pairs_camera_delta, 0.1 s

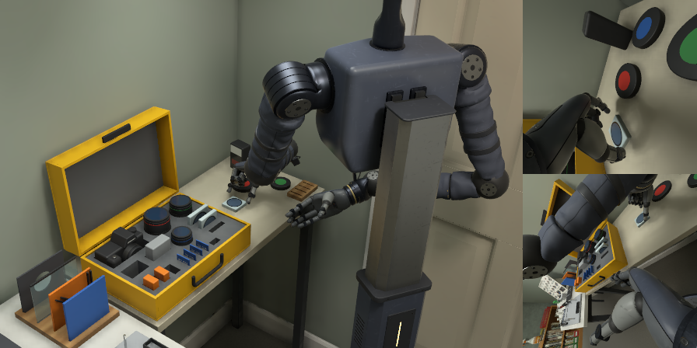R 120 113 1960, -62 47 -63, -69 7 72, 96, tips 15 -12 123, 21 106 124, 4 106 125, -13 107 122, -28 104 102. L -70 63 2274, -41 91 10, 72 38 -58, 48, tips 15 -3 124, 15 -89 125, 6 -43 69, -10 -41 60, -22 -41 54. Base. Camera 1290, 3 -85 -53

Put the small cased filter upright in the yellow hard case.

R: position x=-1 y=+0 z=+0 thumb thumb_x=+0 thumb_y=+0 thumb_z=+0 index index_x=+0 index_y=+0 index_z=+0 middle middle_x=+0 middle_y=+0 middle_z=+0 ring ring_x=+0 ring_y=+0 ring_z=+0 | L: position x=-3 y=-3 z=-3 rotation rx=-0.1 ry=+8.6 rz=+0.0 grip=-1 thumb thumb_x=+0 thumb_y=-1 thumb_z=+0 index index_x=+0 index_y=+0 index_z=+0 middle middle_x=+0 middle_y=-1 middle_z=+4 ring ring_x=+0 ring_y=+0 ring_z=+5 little little_x=+1 little_y=+2 little_z=+4 | base forward=+0 left=+0 turn_left=+0.0
